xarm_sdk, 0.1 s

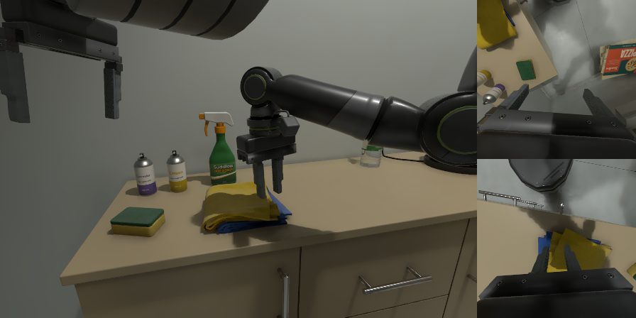R 507 -164 80, -4 -3 -100, 51 86 -5, 30. L 667 102 266, 10 12 -99, -21 97 9, 110. Camera 299 244 286, 55 -79 -29, -83 -56 -4
right.set_servo_cartesian([507.4, -164.0, 80.3, -177.1, -1.1, 149.5])
right.set_gripper_position(229)
left.set_servo_cartesian([667.3, 102.2, 266.1, 174.7, 7.1, -168.5])
left.set_gripper_position(850)

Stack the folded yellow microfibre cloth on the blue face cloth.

right.set_servo_cartesian([518.5, -146.9, 76.5, -178.9, -0.1, 144.1])
left.set_servo_cartesian([667.1, 102.3, 266.2, 174.7, 7.1, -168.5])
